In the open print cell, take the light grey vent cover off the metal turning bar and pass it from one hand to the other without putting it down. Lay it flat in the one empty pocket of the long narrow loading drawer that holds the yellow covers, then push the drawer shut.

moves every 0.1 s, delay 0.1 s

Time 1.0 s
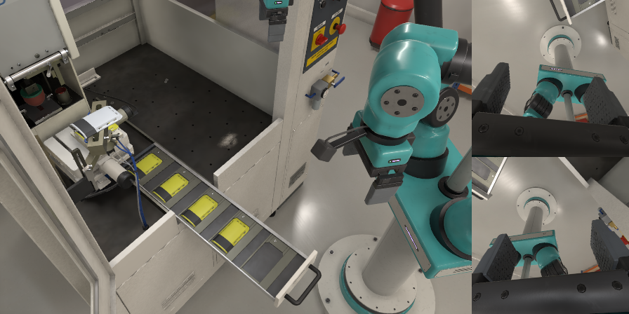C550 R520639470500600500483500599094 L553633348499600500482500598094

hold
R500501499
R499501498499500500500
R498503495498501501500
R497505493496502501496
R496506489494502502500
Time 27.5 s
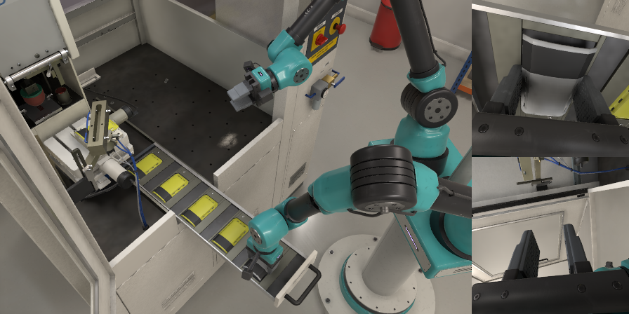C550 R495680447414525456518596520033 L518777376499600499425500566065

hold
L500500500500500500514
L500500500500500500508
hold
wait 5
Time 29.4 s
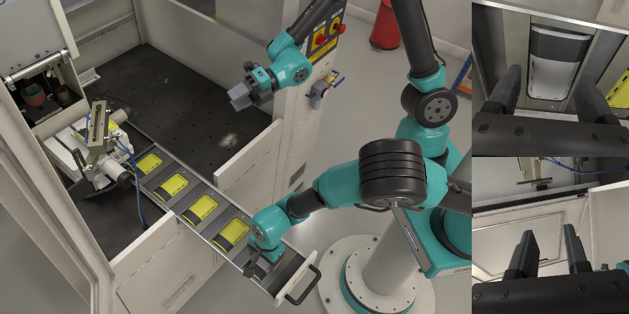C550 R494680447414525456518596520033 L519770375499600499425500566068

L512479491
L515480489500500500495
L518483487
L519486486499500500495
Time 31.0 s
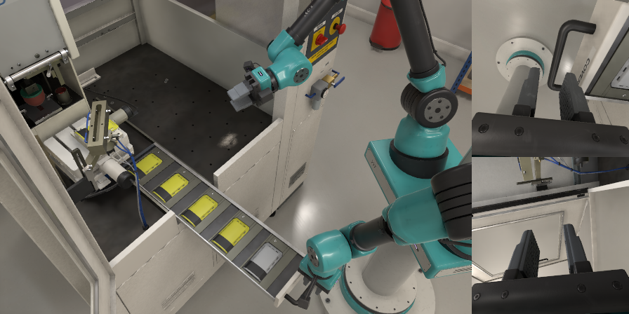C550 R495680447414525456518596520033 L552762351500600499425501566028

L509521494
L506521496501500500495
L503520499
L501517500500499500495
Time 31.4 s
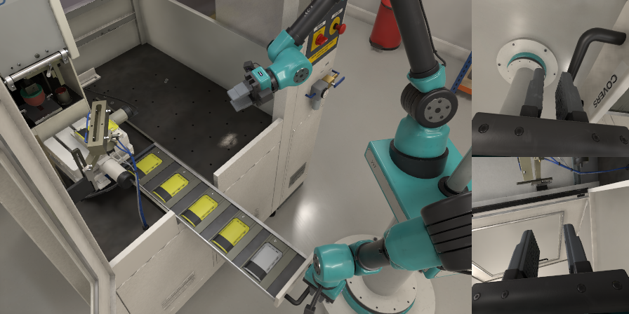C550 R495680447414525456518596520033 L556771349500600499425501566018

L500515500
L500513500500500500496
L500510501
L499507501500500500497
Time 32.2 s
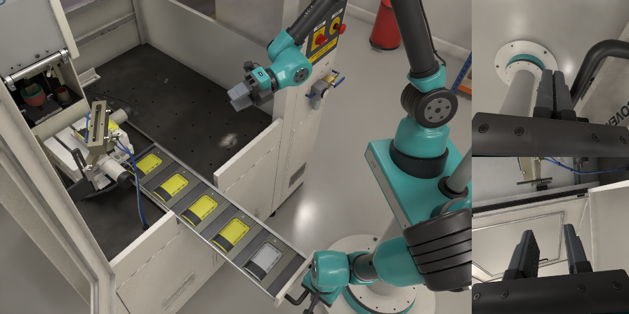C550 R494680447414525456518596520033 L556779349500600499424501566000

hold
L499500501
L497500502
L496500504
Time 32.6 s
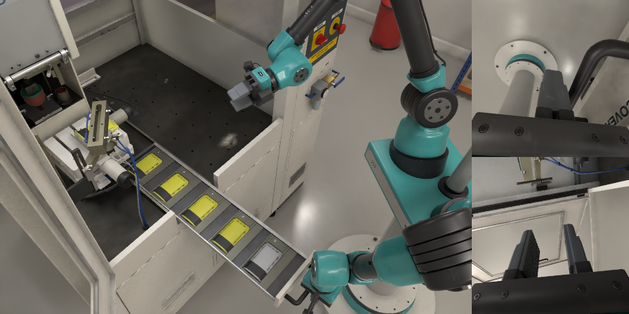C550 R494680447414525456518596520033 L556779349500600499424501566000

L496500504
L496500504
L495500504
L495500504
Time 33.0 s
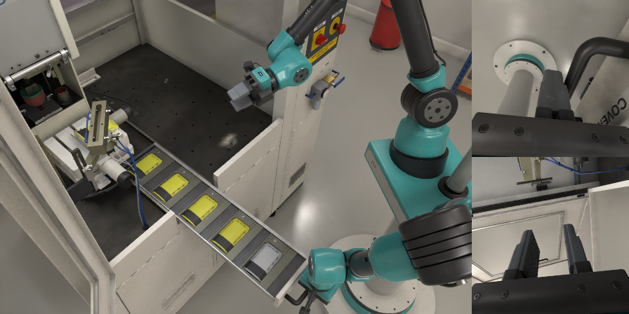C550 R495680447414525456518596520033 L554779351500600499425501566000

L496500504
L495500504
L495500505
L495500504
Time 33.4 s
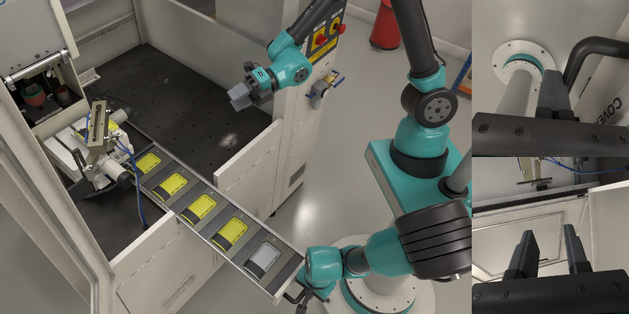C550 R495680447414525456518596520033 L552779353501600499424501565000

L495500504
L495500504
hold
hold
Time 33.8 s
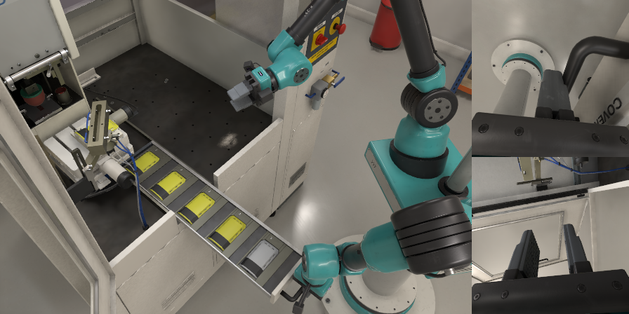C550 R495680447414525456518596520033 L550779354501600499424501565000

hold
L497500502
L495500504
L493500506
L492500508
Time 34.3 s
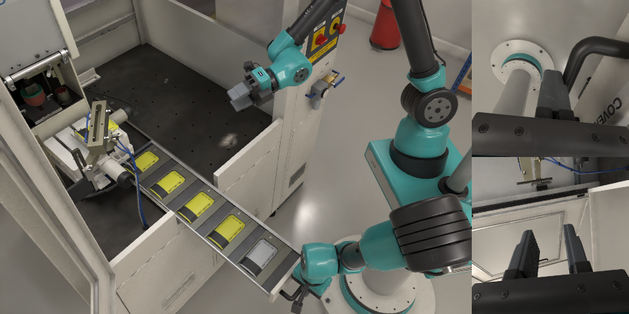C550 R495680447414525456518596520033 L550779355501600499424501565000

L490500509
L489500510
L487500512
L486500512
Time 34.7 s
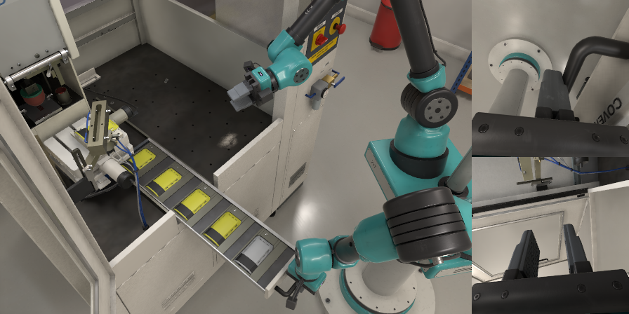C550 R495680447414525456518596520033 L546779358501600499424501565000

L485500513
L485500513
L484500514
L485500513
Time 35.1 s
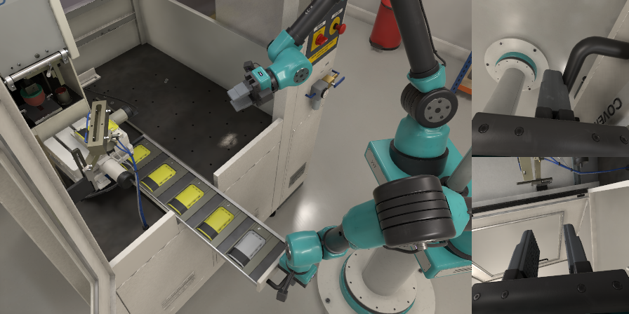C550 R495680447414525456518596520033 L540779363501600499424501565000

L485500513
L485500513
L485500514
L485500513
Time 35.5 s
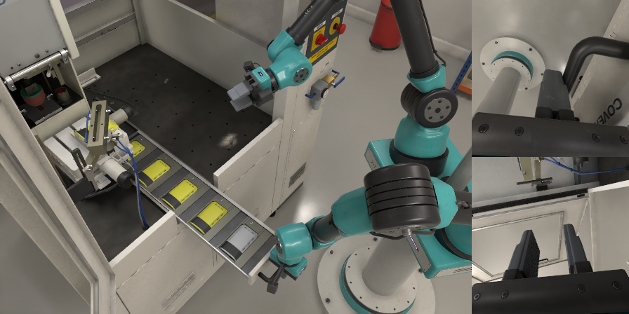C550 R495680447414525456518596520033 L534779368501600499424501565000

L485500514
L484500514
L485500513
L485500513
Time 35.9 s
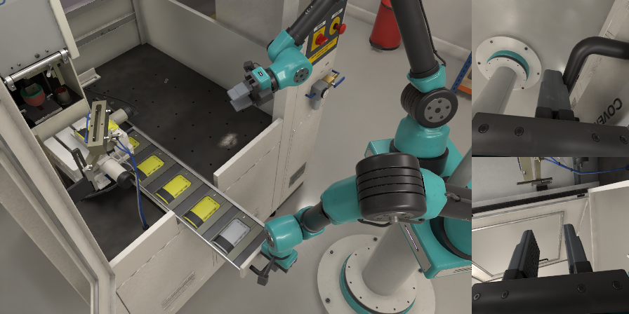C550 R495680447414525456518596520033 L528779374501600499424501565000

L484500514
L484500514
L485500513
L486500513
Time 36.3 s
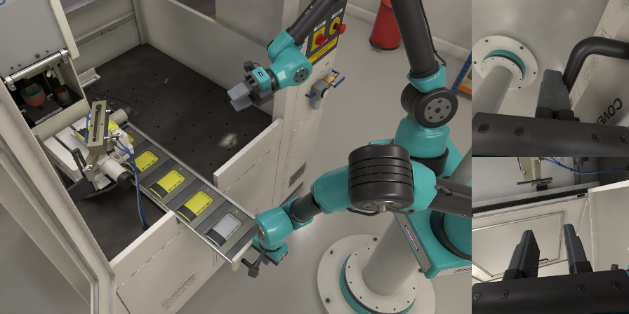C550 R495680447414525456518596520033 L522779379501600499424501565000

L485499513
L485499513
L485499513
L484499513
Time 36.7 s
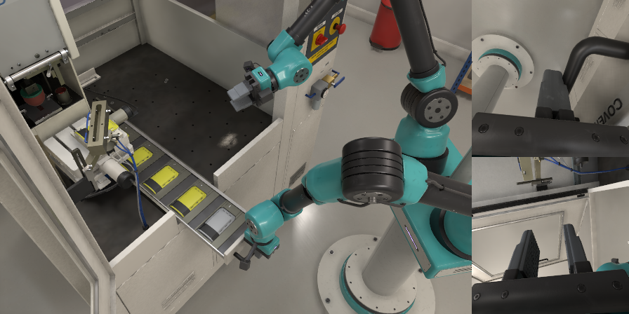C550 R495680447414525456518596520033 L516779384501600499424501565000

L484499514
L484499514
L485499513
L485499513
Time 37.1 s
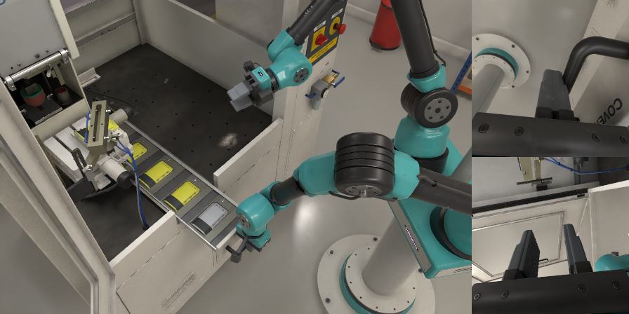C550 R495680447414525456518596520033 L510779390501600499424501565000

L485499514
L485499514
L485499514
L485499514
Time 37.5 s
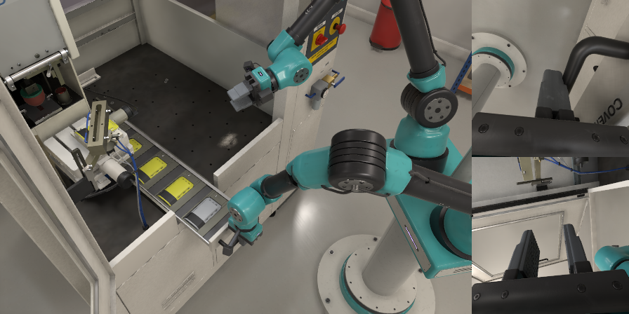C550 R495680447414525456518596520033 L504779395501600499424502565000

L485499514
L485499513
L485500513
L484500514
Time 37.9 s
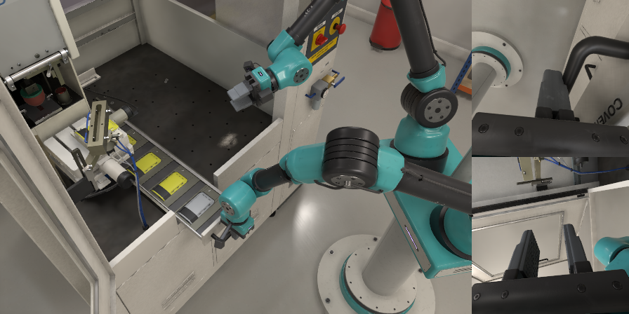C550 R495680447414525456518596520033 L498779400501600499424502565000

L484499514
L485499513
L486499512
L487499512
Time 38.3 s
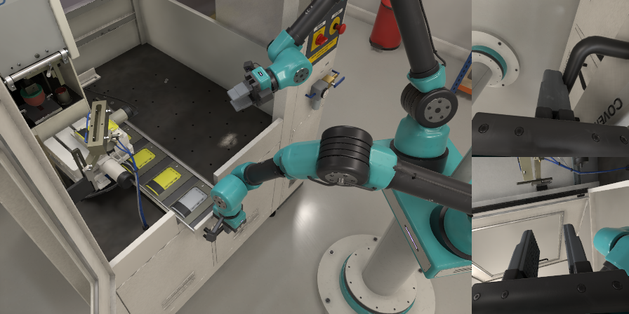C550 R495680447414525456518596520033 L492779406501600499424502565000

L488499511
L489499510
L490499509
L491499508
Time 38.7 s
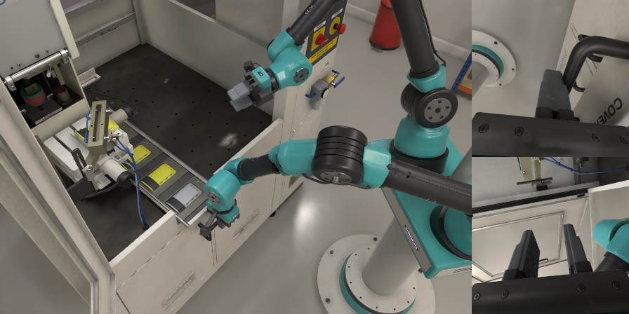C550 R495680447414525456518596520033 L488779409501600499424502565000

L492499506
L493499505
L496499503
hold
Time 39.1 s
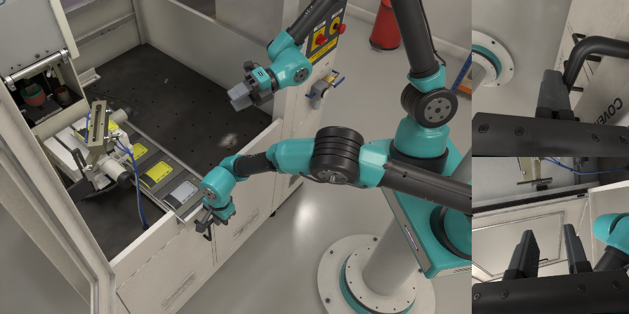C550 R495680447414525456518596520033 L484779413501600499424501565000

hold
L498499501
L496499503
L495500504
L494500504
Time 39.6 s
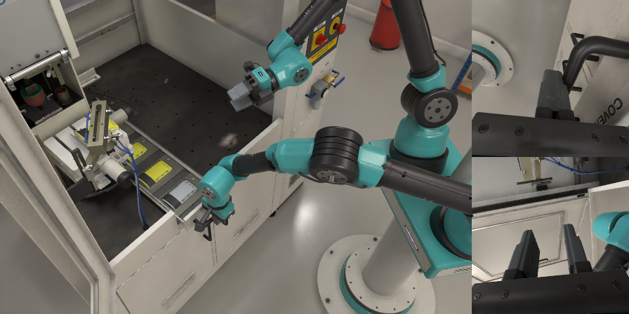C550 R495680447414525456518596520033 L484779413501600499424501565000

L495500504
L495500504
L495500504
L494499504
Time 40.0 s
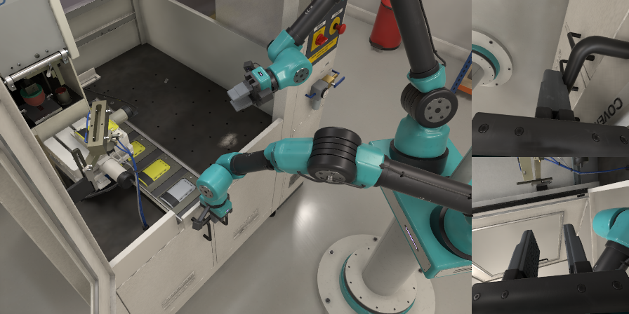C550 R495680447414525456518596520033 L482779415501600499424501565000

L494499505
L494499505
L495499504
L496500503
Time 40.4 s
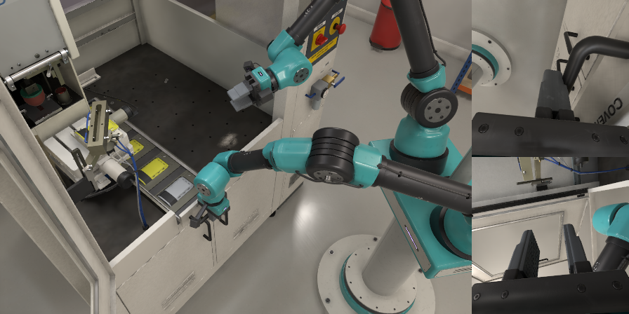C550 R495680447414525456518596520033 L480779416501600499424501565000

L496500502
L497500502
L498500502
L498500502
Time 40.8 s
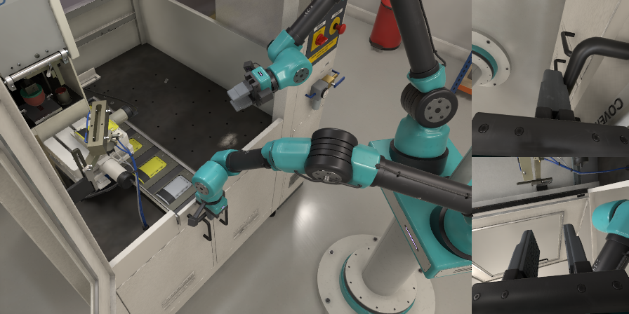C550 R495680447414525456518596520033 L478779417500600499424501565000

L498500502
L500500500
hold
R500500500
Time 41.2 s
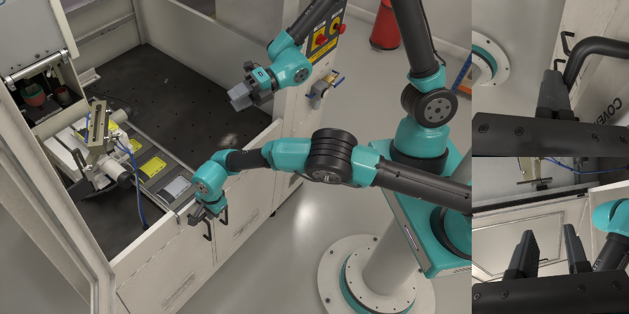C550 R494680447414525456518596520033 L478779418501600499424501565000

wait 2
R500500500
R500500500500500500506
L501500499
R500500500500500500510 L502499498
L504498496
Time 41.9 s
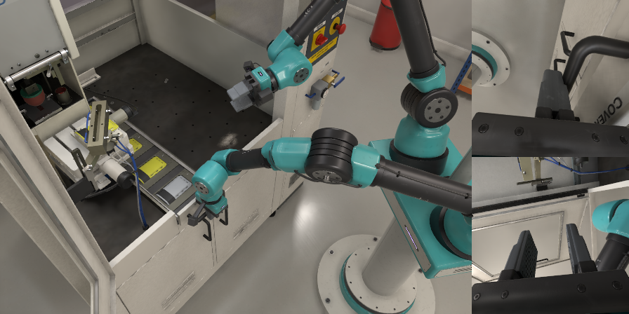C550 R494680447414525456518596520039 L479779418500600499424501566000

R500500500500500500506 L507496493
L511494490
R500500500500500500507 L513492489500500500514
L515489487
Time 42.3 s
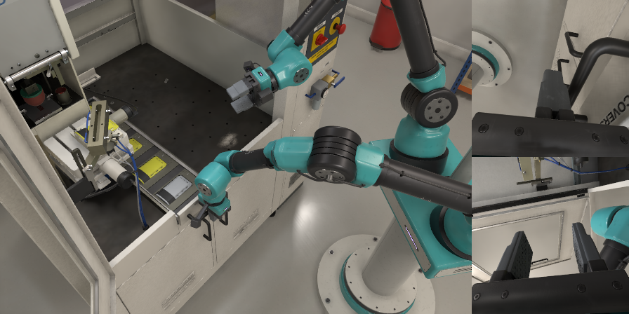C550 R495680447414525456518596520053 L482777415500600499425501566000

R500500500500500500507 L516484485500500500530
L517481484
R500500500500500500507 L517479485500500500531
L516477486
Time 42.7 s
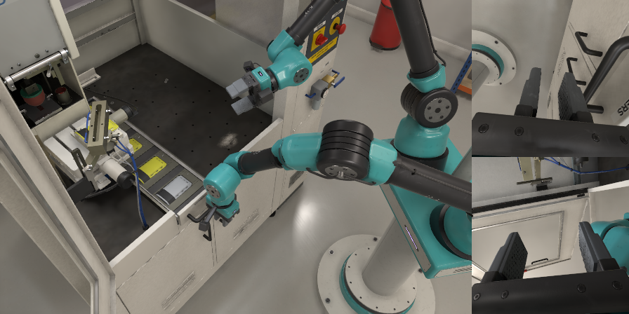C550 R495680447414525456518596520067 L489771409500600499424501566030

R500500500500500500507 L515475486500500500532
L514475487
R500500500500500500506 L513474488500500499528
L512475489
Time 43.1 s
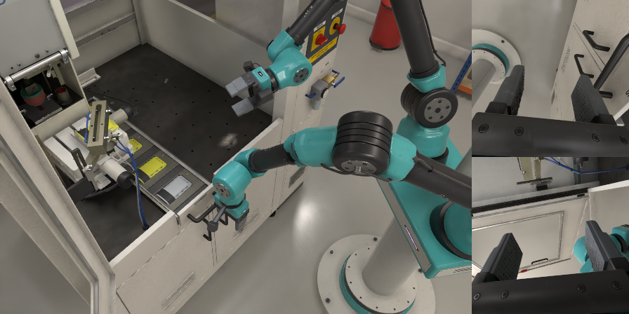C550 R495680447414525456518596520081 L495761403499600499425500566066

R500500500500500500507 L512476490500500500519
L510478491
L508481493
L506484494
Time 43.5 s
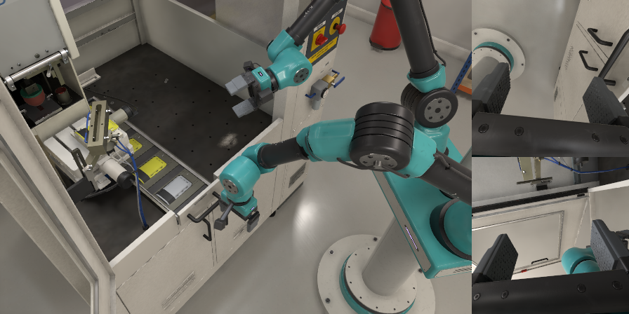C550 R495680447414525456518596520094 L500751399500600499425500566094

L505487495
L504492497
L502495498
hold
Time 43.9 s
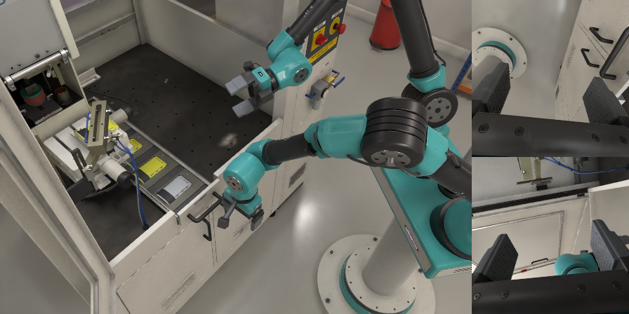C550 R495680447414525456518596520094 L503745396500600499425500566094

hold
L500500500
hold
hold
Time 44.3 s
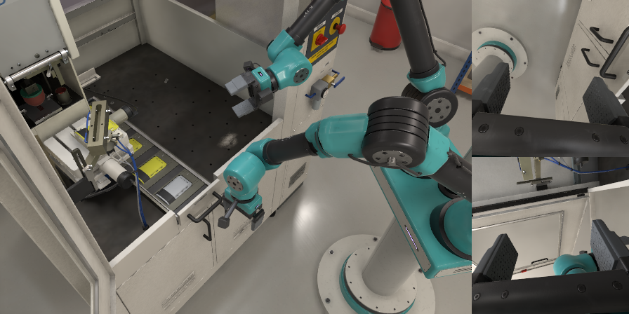C550 R495680447414525456518596520094 L503744396500600499425501566094

hold
hold
hold
hold
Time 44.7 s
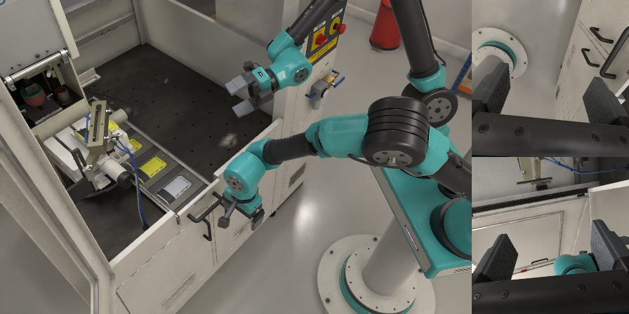C550 R495680447414525456518596520094 L503744396500600499425501566094

hold
hold
hold
hold
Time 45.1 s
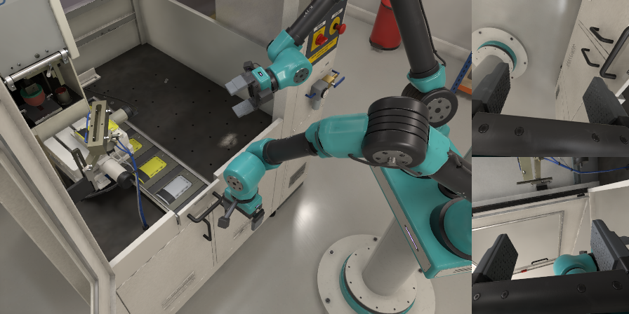C550 R495680447414525456518596520094 L503744396500600499425501566094

done
